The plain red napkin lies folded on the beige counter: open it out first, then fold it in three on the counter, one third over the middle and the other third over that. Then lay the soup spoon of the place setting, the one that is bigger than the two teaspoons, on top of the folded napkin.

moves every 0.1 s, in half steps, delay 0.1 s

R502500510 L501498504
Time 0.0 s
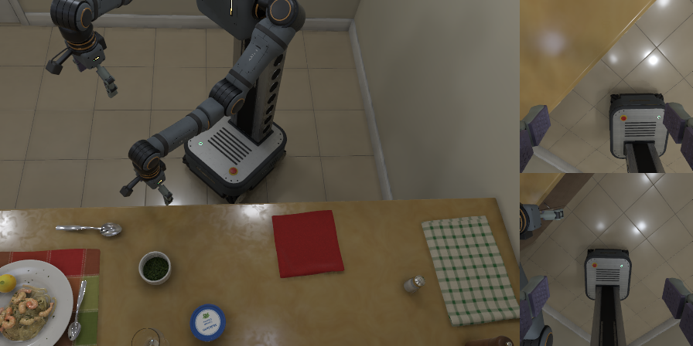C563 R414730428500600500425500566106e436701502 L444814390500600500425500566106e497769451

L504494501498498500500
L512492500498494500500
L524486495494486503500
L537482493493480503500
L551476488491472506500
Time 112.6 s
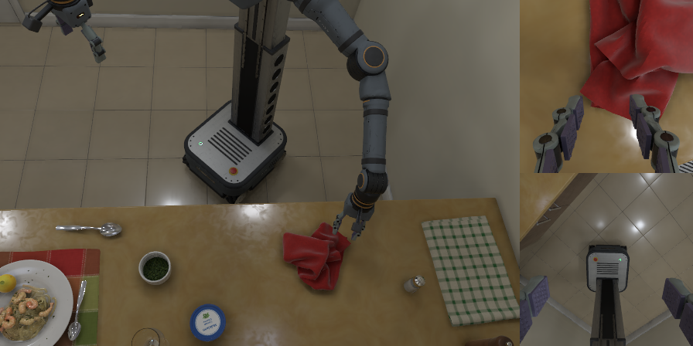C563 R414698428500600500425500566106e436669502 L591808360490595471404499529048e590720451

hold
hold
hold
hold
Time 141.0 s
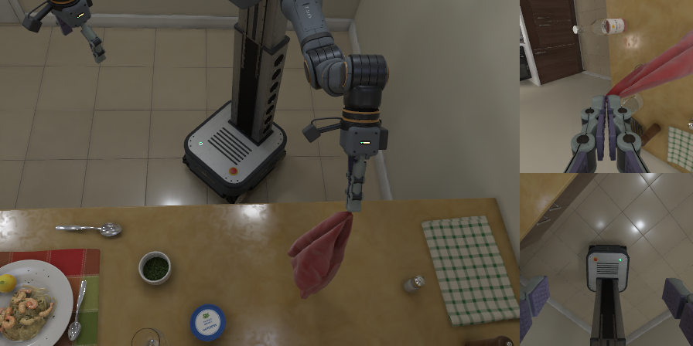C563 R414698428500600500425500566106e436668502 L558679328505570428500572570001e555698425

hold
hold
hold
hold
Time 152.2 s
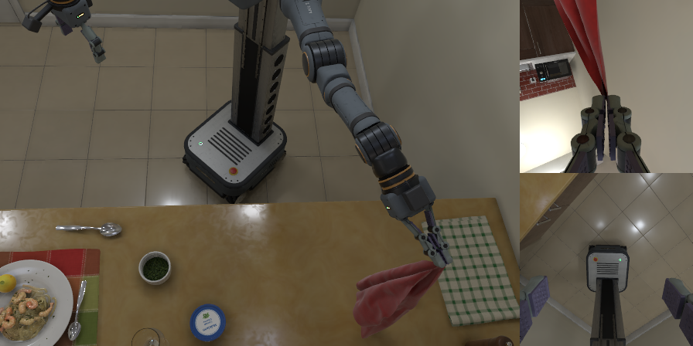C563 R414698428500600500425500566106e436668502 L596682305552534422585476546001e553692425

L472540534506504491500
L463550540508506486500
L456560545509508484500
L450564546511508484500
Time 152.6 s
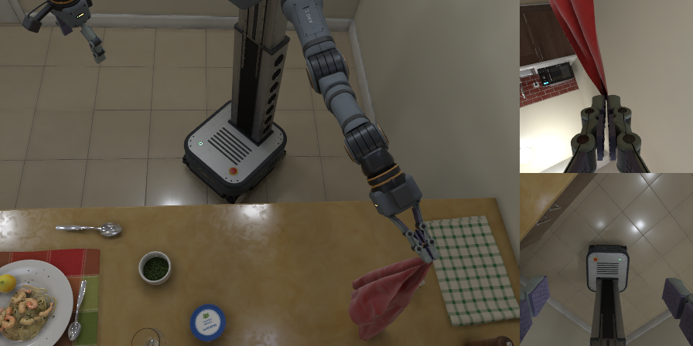C563 R414698428500600500425500566106e436668502 L592688309552534422585470544001e558703426

L446566549513508485500
L444566549516508489500
L447566551521508492500
L447566551522508496500
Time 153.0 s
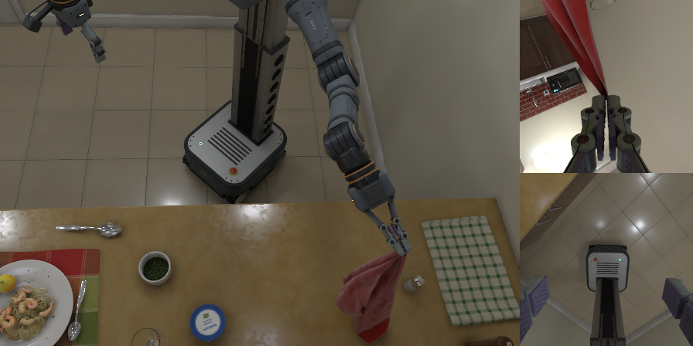C563 R414698428500600500425500566106e436668502 L584698315552535422584460538001e567713432

L447564551524506497500
L447564551524506497500
L445562551524506497500
L445562551522506498500
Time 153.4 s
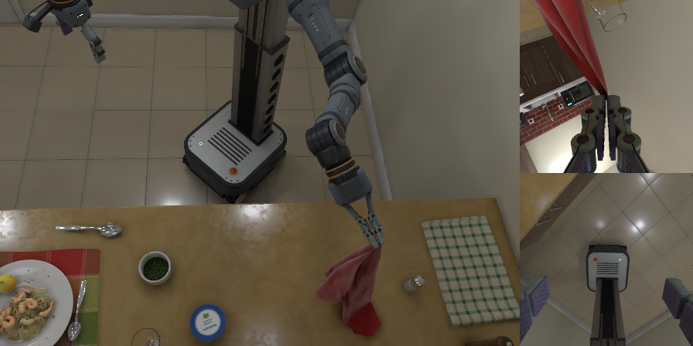C563 R414698428500600500425500566106e436668502 L576708322550542424584455530001e573716435

L447562551522506498500
L447562551520506496500
L447562551518506497500
L447564551513506495500
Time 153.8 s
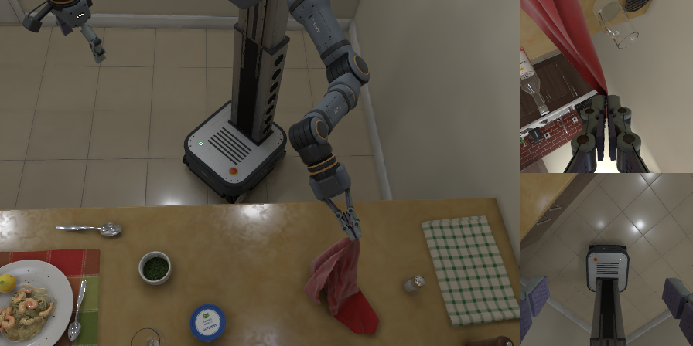C563 R414698428500600500425500566106e436668502 L567718329549549428584450523001e575718438

L447564551511506496500
L447564551511506496500
L449564551511506496500
L449564551512506498500
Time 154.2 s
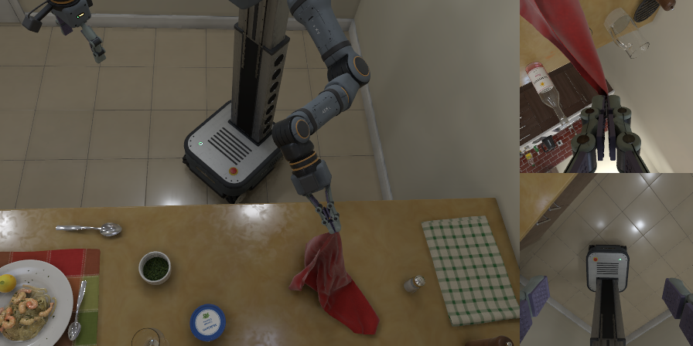C563 R414698428500600500425500566106e436668502 L559728335548552429583447517001e577721440

L448564549512506498500
L448564549511506496500
L448564547511506496500
L448564547511506496500
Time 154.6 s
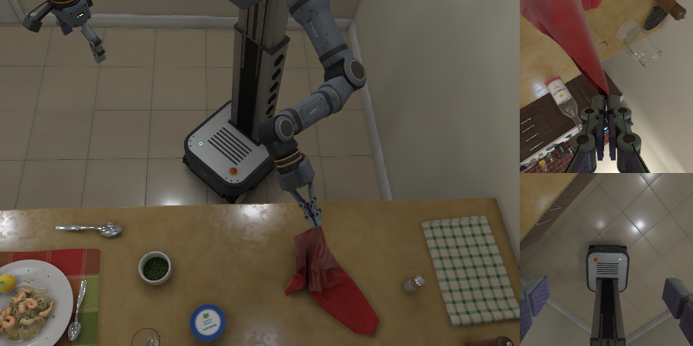C563 R414698428500600500425500566106e436668502 L551738342546555430582444511001e576726442

L448564549511506496500
L446566549511508496500
L448566549511508496500
L450566546509508496500
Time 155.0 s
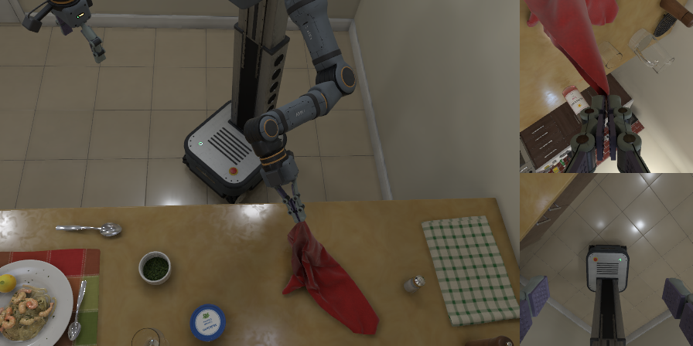C563 R414698428500600500425500566106e436668502 L543748349545558432581442505001e572734445

L450566546509506496500
L452568546509506494500
L452568546511506496500
L452568546511508496500
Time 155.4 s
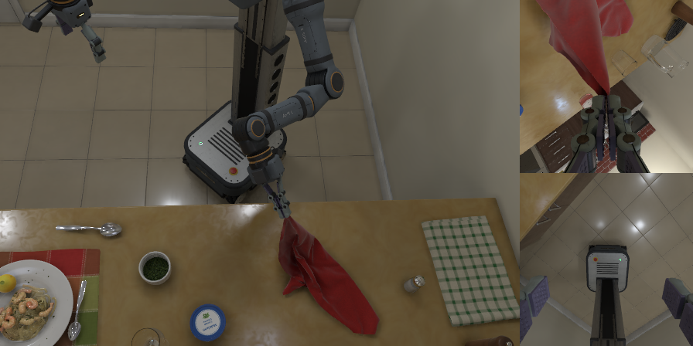C563 R414698428500600500425500566106e436668502 L536758355544560434580440499001e566743449

L451568544511508496500
L451568544509508496500
L451568544509508496500
L451568544509506496500
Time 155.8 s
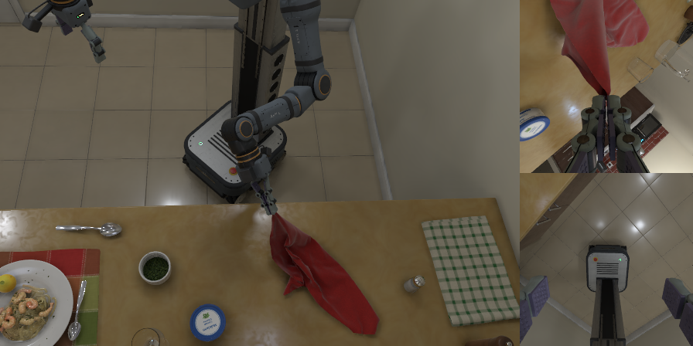C563 R414698428500600500425500566106e436668502 L528769361543563435578438492001e560751455

L450568544510504498500
L450568544508502500500
L448568545507502505500
L450568544507502505500
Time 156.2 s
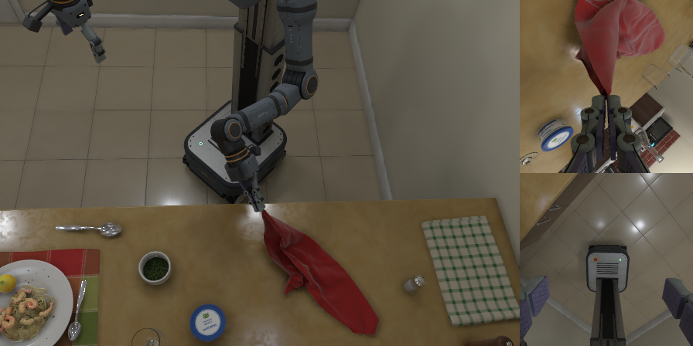C563 R414698428500600500425500566106e436668502 L521780367542566438578438487001e552758461

L452568546507502505500
L451568544507500505500
L451570544507500505500
L451570542505500505500
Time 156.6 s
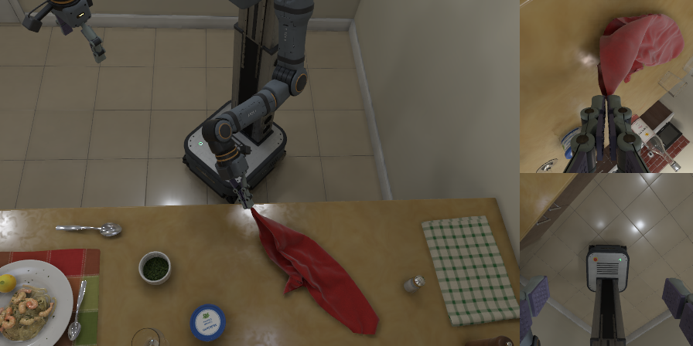C563 R414698428500600500425500566106e436668502 L513790374540569440579440485001e544763468

L451572542
L453572542
L457572541
L462568538
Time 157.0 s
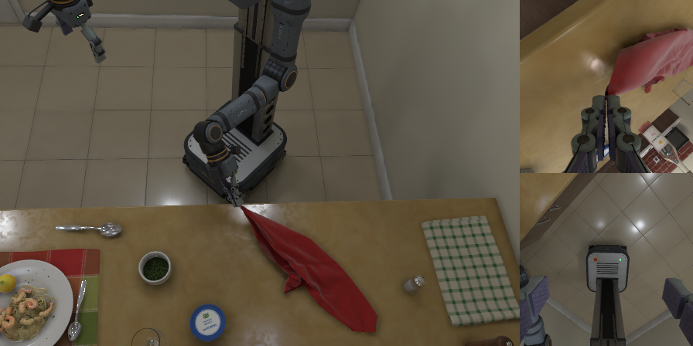C563 R414698428500600500425500566106e436668502 L506802379540571441580442484001e537766475

L468560533
L472548526
L478536521
L487522515
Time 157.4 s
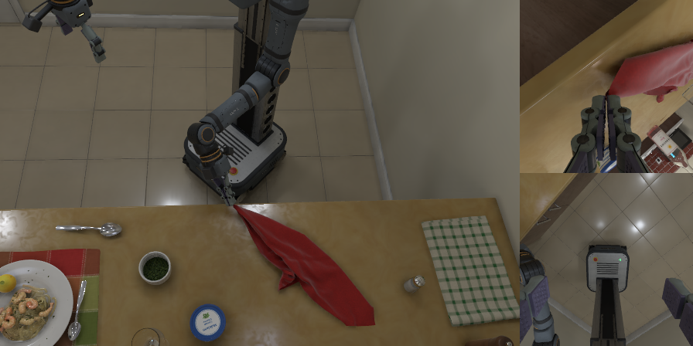C563 R414698428500600500425500566106e436668502 L501811384539571441580442484001e532767480

hold
hold
hold
hold
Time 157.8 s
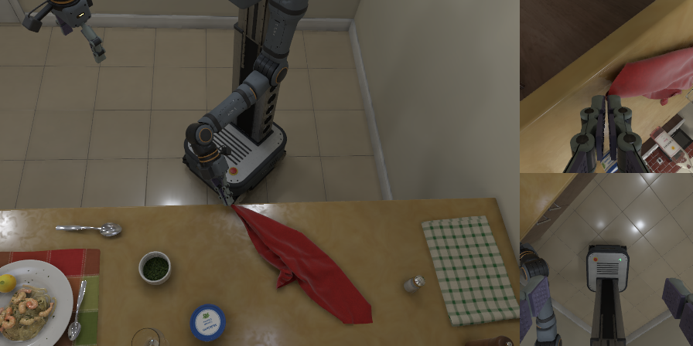C563 R414698428500600500425500566106e436668502 L500813385539571441580442484002e530767481

hold
hold
L500498500
L501498496
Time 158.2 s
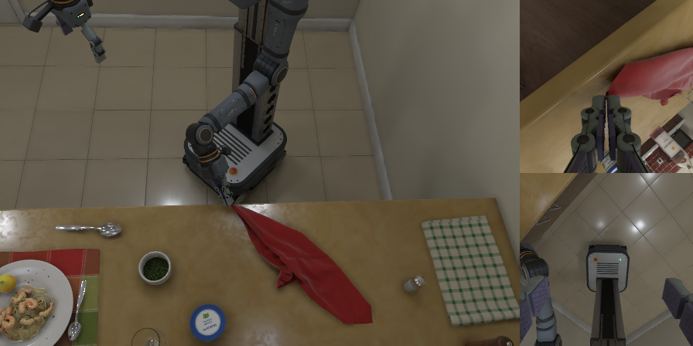C563 R414698428500600500425500566106e436668502 L500813385539571441580442484001e530767481

hold
hold
L500496500
hold
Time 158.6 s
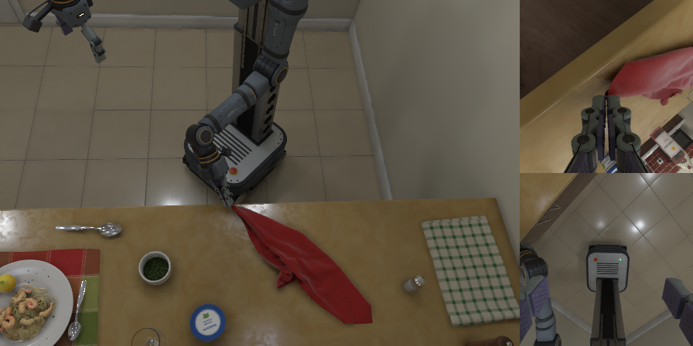C563 R414698428500600500425500566106e436668502 L500813384539571441580442484001e530767480

hold
hold
hold
hold
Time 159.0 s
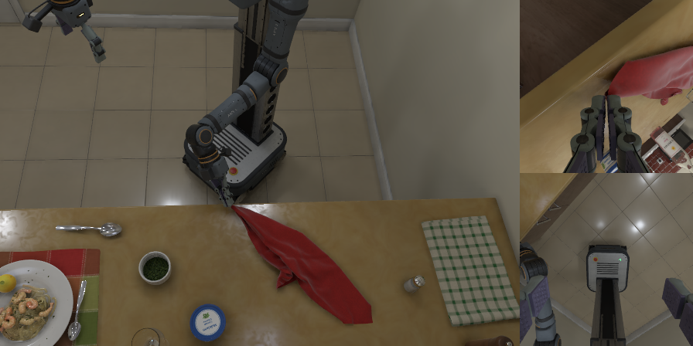C563 R414698428500600500425500566106e436668502 L500813384539571441580442484002e530767480

hold
hold
hold
hold
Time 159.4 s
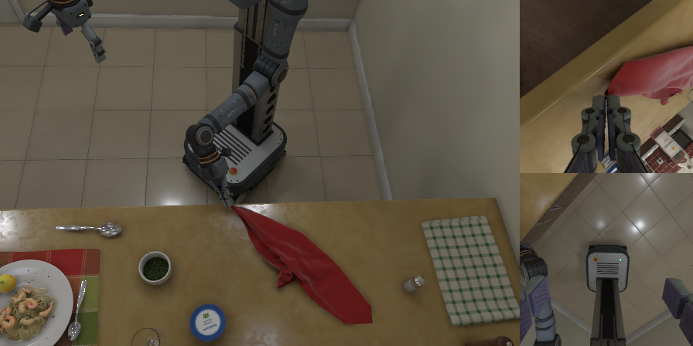C563 R414698428500600500425500566106e436668502 L500813384539571441580442484001e530767480

hold
hold
hold
hold
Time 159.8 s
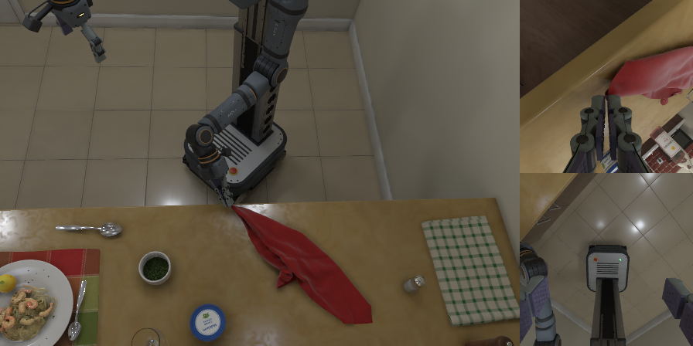C563 R414698428500600500425500566106e436668502 L500813384539571441580442484002e530767480

hold
hold
hold
hold
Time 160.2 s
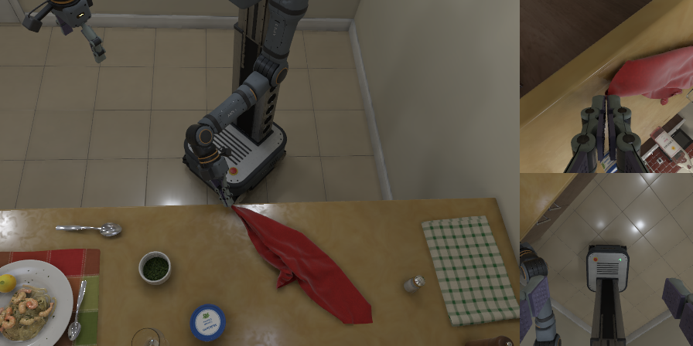C563 R414698428500600500425500566106e436668502 L500813384539571441580442484001e530767480

hold
hold
hold
hold
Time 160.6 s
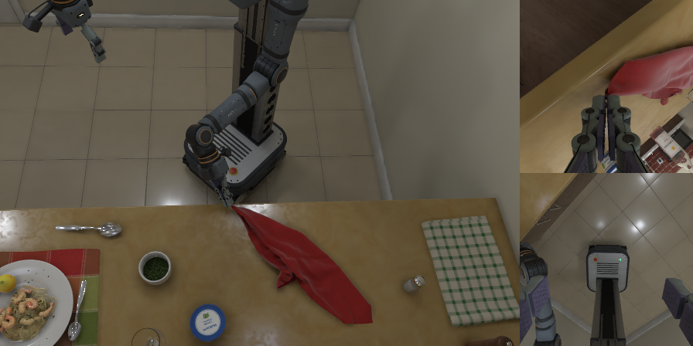C563 R414698428500600500425500566106e436668502 L500813384539571441580442484001e530767480

hold
hold
hold
hold
hold
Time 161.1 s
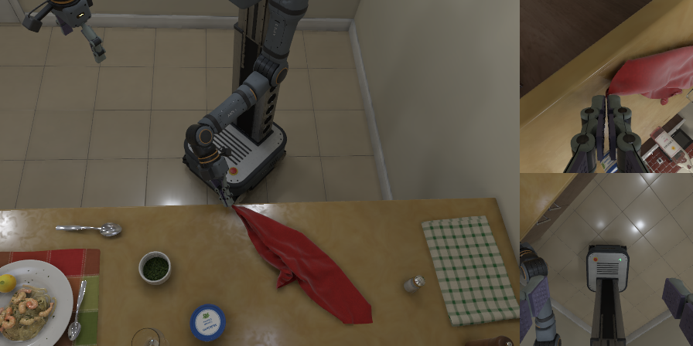C563 R414698428500600500425500566106e436668502 L500813384539571441580442484002e530767480

hold
hold
hold
hold
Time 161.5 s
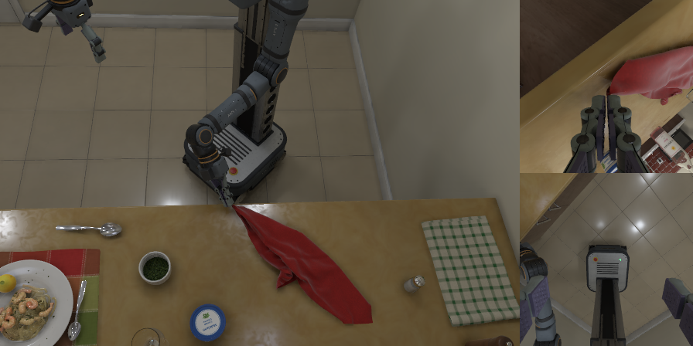C563 R414698428500600500425500566106e436668502 L500813384539571441580442484002e530767480

hold
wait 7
L501498504500500500521
hold
hold
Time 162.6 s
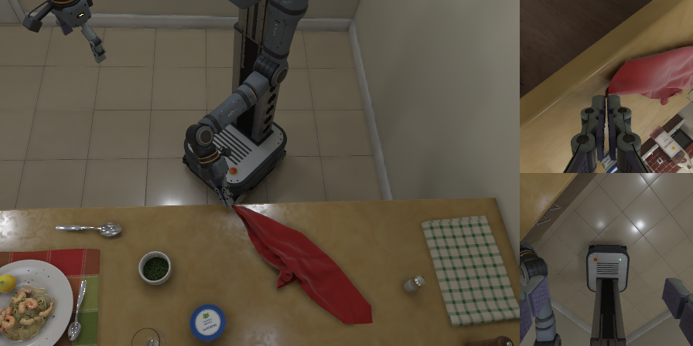C563 R414698428500600500425500566106e436668502 L500813384539571441580442484003e530767480

hold
hold
hold
hold
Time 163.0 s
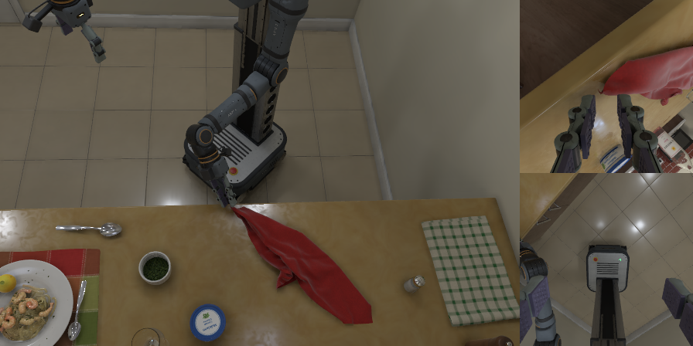C563 R414698428500600500425500566106e436668502 L500813384539571441580442484023e531767480

L498496502
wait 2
L499494504
L496486511
L489474518
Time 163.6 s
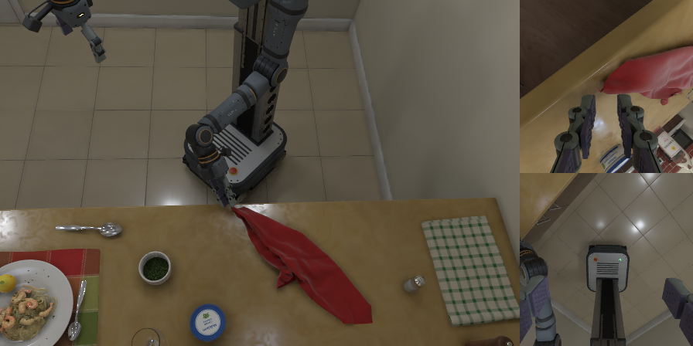C563 R414698428500600500425500566106e436668502 L500813384539571441580442484023e530767480

L483458528
L480448532500498502500
L483444528498492509500
L491446518497484515500
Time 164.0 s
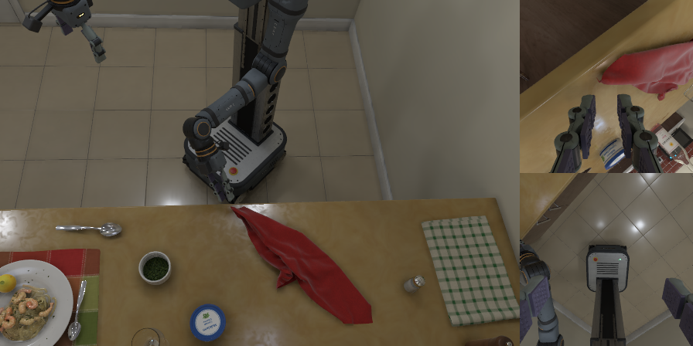C563 R414698428500600500425500566106e436668502 L498808387539571441580443484023e529767483

L499450506494474523500
L504458499493472526500
hold
hold
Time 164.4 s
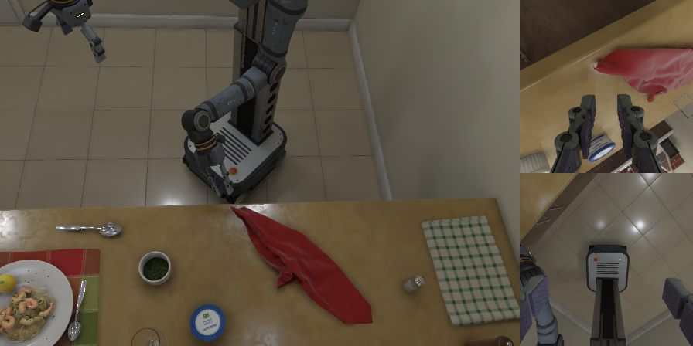C563 R414698428500600500425500566106e436668502 L497801388537574444588452495023e529767482

hold
hold
hold
hold
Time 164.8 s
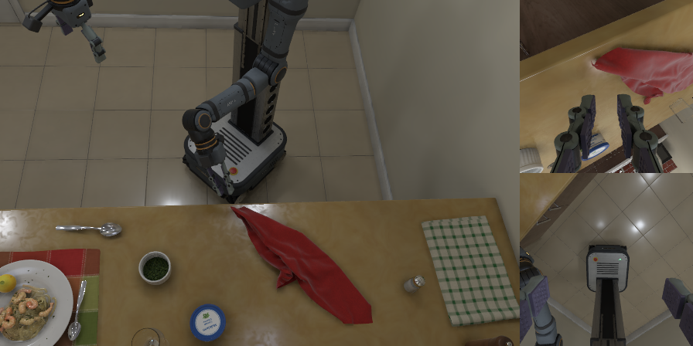C563 R414698428500600500425500566106e436668502 L498800388537574444589454498023e530767481

L506486497498490511538
L511476492496480521500
L515468485494470530500
L519466482492466532500
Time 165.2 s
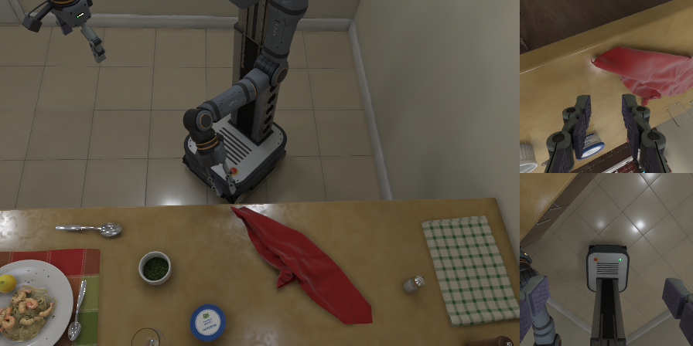C563 R414698428500600500425500566106e436668502 L498798387536576445591459503040e531767480

L520466478490464534500
L524466477490464534500
L526468475490464534500
L528470474490464534500
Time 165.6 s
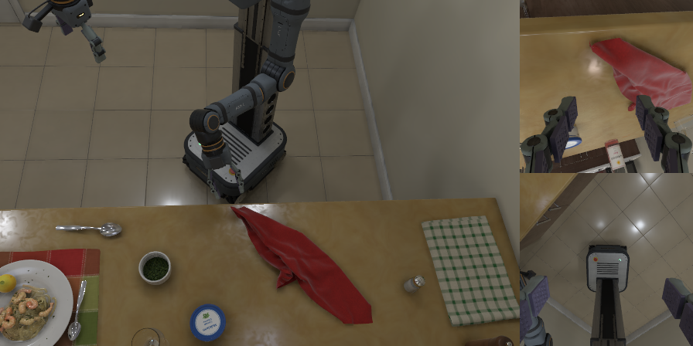C563 R414698428500600500425500566106e436668502 L501793384532579448595477522061e536765474

L529474472492466534500
L531476470492466534500
L531478470492466534500
L529480470490464534500
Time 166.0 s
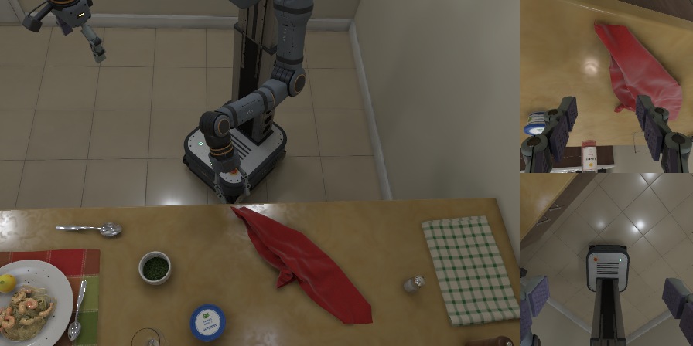C563 R414698428500600500425500566106e436668502 L506790379526582450592495540061e543763467

L529482470490464534500
L527484470490464534500
L527484472492466534500
L527486472492464534500
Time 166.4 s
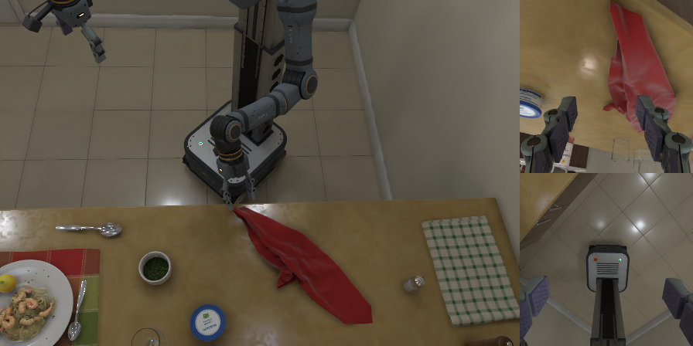C563 R414698428500600500425500566106e436668502 L510788374521584450582513556061e551758461

L526488475494464534500
L528490474494462534500
L526490475496462531500
L526490475496462531500
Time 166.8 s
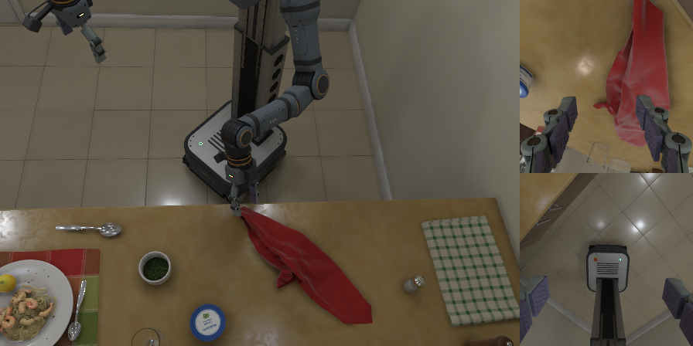C563 R414698428500600500425500566106e436668502 L514786370515586451566528570061e559754457

L525490473496462531500
L525490473496462531500
L527492472496460531500
L528492474496460531500
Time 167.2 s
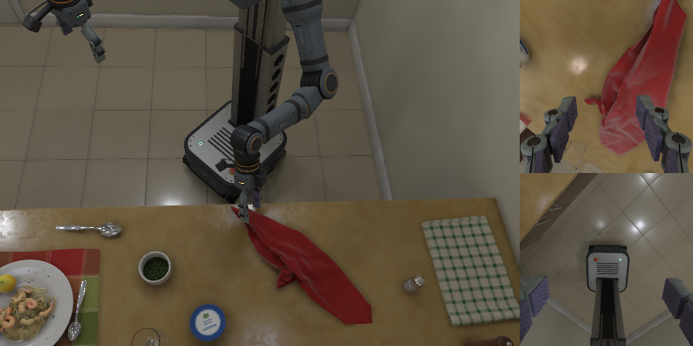C563 R414698428500600500425500566106e436668502 L518785365511587452545538580061e564749454

L527492472496460531500
L528492474496462531500
L527492472496462531500
L527494472496462531500
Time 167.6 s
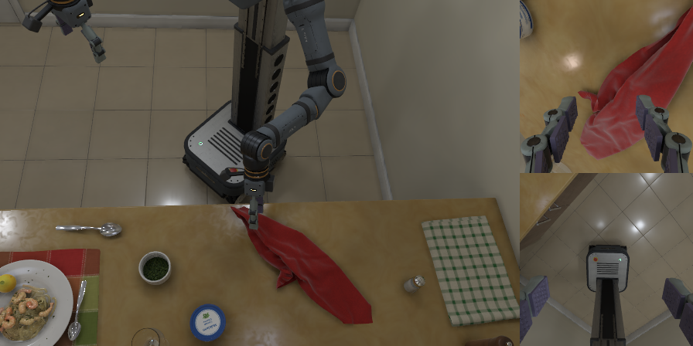C563 R414698428500600500425500566106e436668502 L522785360507588452521545587061e568744451

L527494472496462531500
L529496472496462531500
L530494474496460531500
L530496476496460531500
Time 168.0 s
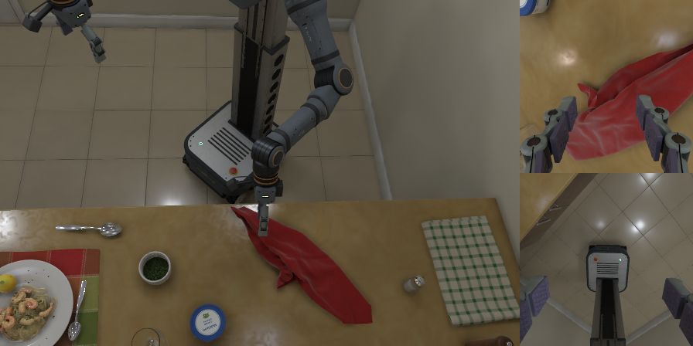C563 R414698428500600500425500566106e436668502 L526785356502588452496548587061e572740449

L530496478498460531500
L530496478500460531500
L530498478502460530500
L530500478504460530500
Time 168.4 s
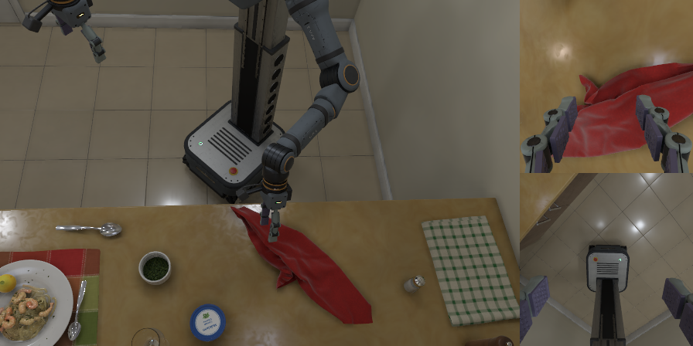C563 R414698428500600500425500566106e436668502 L530785352498587451470546583061e575736449

L530504478504462530500
L530506478504460530500
L530510478504460530500
L530512478504460530500
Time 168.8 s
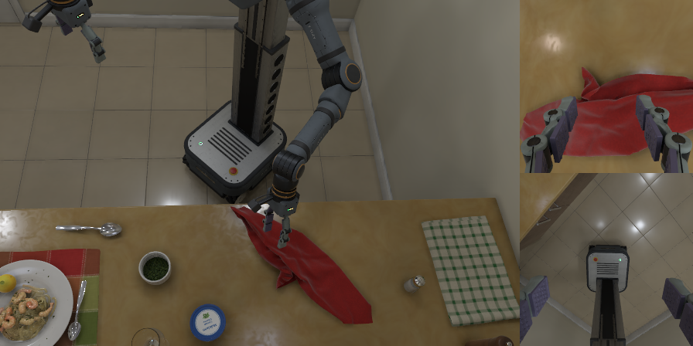C563 R414698428500600500425500566106e436668502 L535786347494588452447538576061e576734447

L528514478504460530500
L528516476504460530500
L528518478504460530500
L531518480504460530500
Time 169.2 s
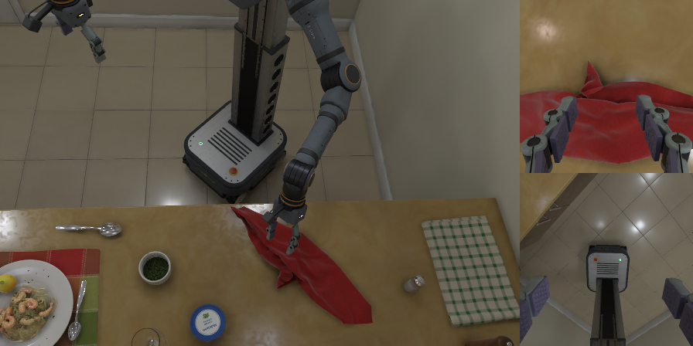C563 R414698428500600500425500566106e436668502 L539788343490588453427526563061e575733446

L529518482503464526500
L525514483503468524500
L520512488501474518500
L515508493501480514500
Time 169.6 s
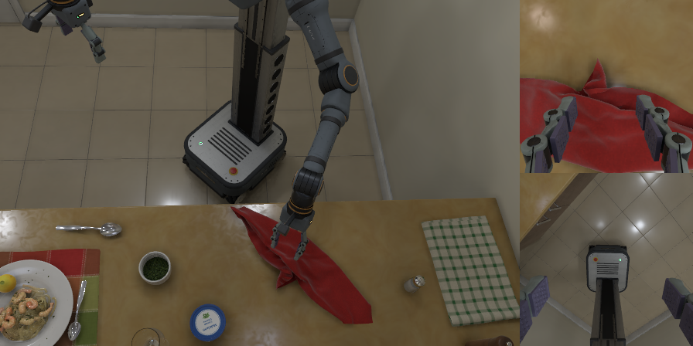C563 R414698428500600500425500566106e436668502 L543791340487587453414513549061e574734445

hold
L504500501
L501498504500498502500
L501498504
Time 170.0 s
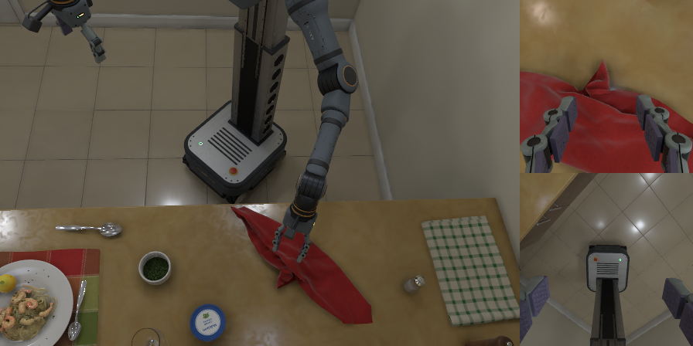C563 R414698428500600500425500566106e436668502 L545793339486587452410509543061e573734445

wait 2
L501496504
R502502510
R502504510
R502510510e500510500 Le497508496
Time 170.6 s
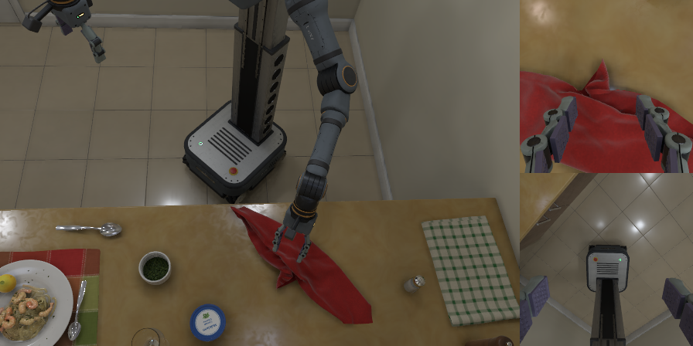C563 R414698428500600500425500566106e436668502 L545793339486587453410508543061e573734445

R502514510e500516500 Le499510496
R502520510e500522500 Le504514497
R502522510e500526500 Le503516495
R502528510e500530500 L501494504e505518495
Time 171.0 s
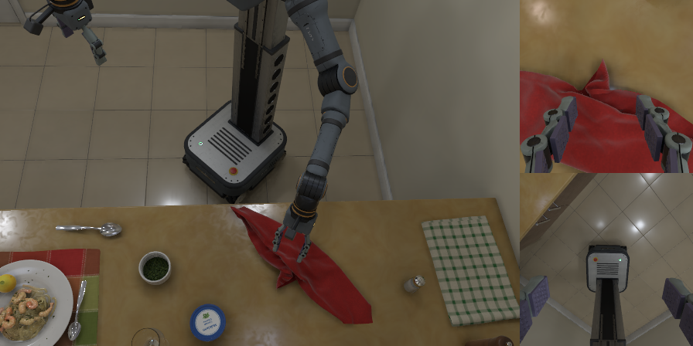C563 R414700428500600500425500566106e436670502 L545793339486587453410508542061e574735445

R502532510e500536500 Le507520495
R500538510e500540500 L501494504e507524495
R500540510e500544500 Le509526494
R500546510e500548500 Le509528494
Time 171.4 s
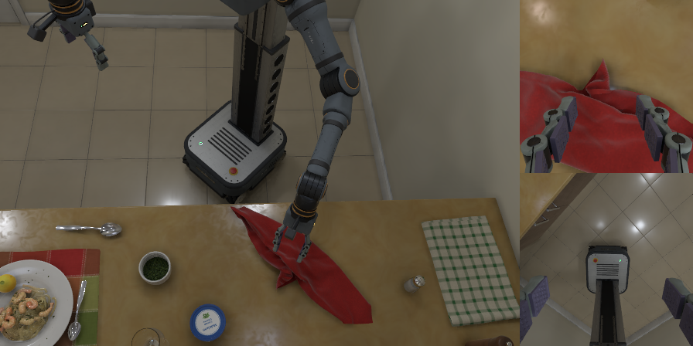C563 R414705428500600500425500566106e436675502 L545793339486587452410509542061e575737445

R502548510e500552500 Le509530494
R502552510e500554500 Le509530494
R502554510e500556500 Le509532492
R502558510e500558500 Le509532492
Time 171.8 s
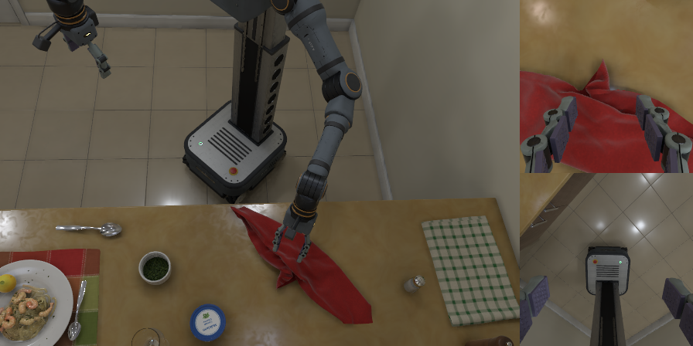C563 R414712428500600500425500566106e436682502 L545793339486587452410508542061e578740444

R502560510e500560500 Le509534492
R502562510e500564500 Le507536493
R502564510e500566498 Le507536493
R502566510e500566498 Le504538491
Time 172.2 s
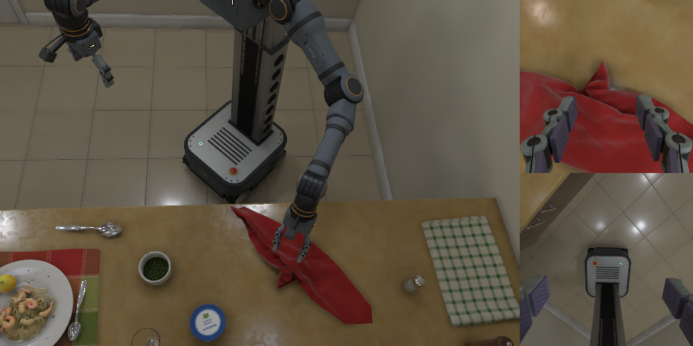C563 R414721428500600500425500566106e436690502 L545793339486587452410509542061e580744443

R502566510e500566498 Le502540491
R502568510e500566500 Le500542492
R502566510e500566498 Le498544490
R502568510e500568498 Le496546491
